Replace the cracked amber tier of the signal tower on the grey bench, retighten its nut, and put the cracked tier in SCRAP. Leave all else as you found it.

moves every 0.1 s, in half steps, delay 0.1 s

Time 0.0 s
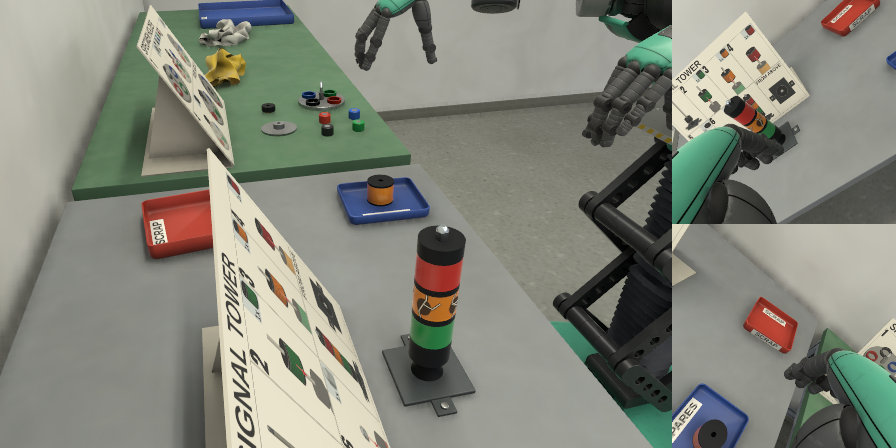C532 R526567478499600500403499475096t515488623i521606624m504606625r487607622l472604602e584552557 L593571407501600500597499525096t515512623i521394624m504394625r487393622l472396602e671570369

hold
B501501500
B505502499
B511504497
R497502498 B516506496
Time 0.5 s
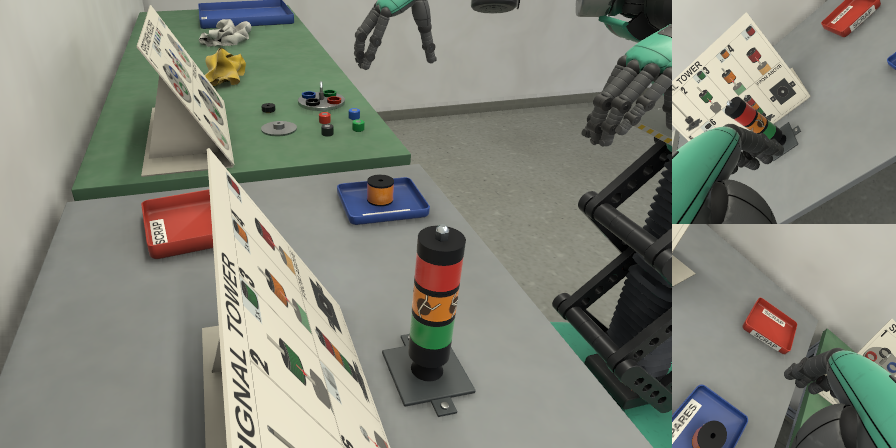C532 R525567478499600499403499475096t515488623i521606624m504606625r487607622l472604602e583552556 L592570407500600500597500525096t515512623i521394624m504394625r487393622l472396602e670570369

B521508495
B525510494
B529511493
B532513493
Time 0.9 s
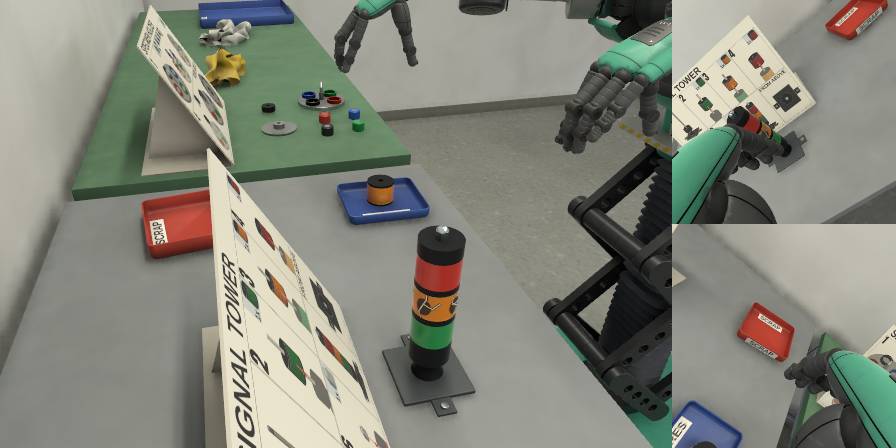C532 R516567474499600499403499477096t515488623i521606624m504606625r487607622l472604602e576552552 L581571402501600500597499524096t515512623i521394624m504394625r487393622l472396602e660570363

B535514492
L498500499 B537514491
B539515491
B540516491
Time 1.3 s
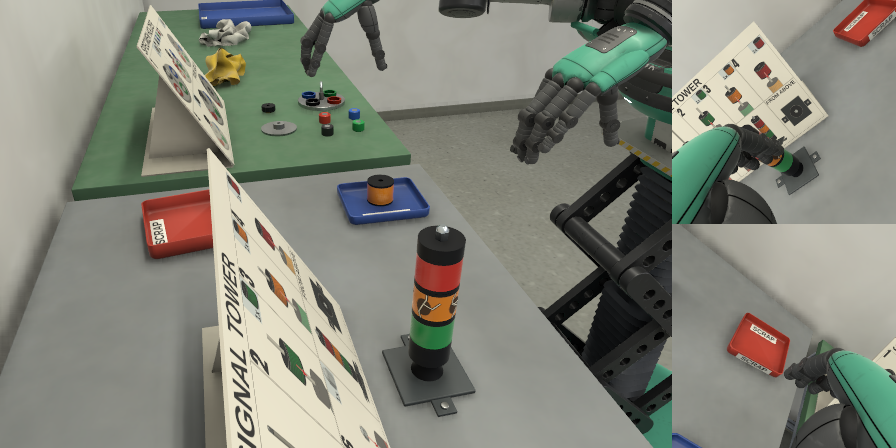C532 R502567468499600500402499479096t515488623i521606624m504606625r487607622l472604602e564552545 L565571395501600500598499521096t515512623i521394624m504394625r487393622l472396602e644570355

B540515491
B539515491
B537514491
B535513492
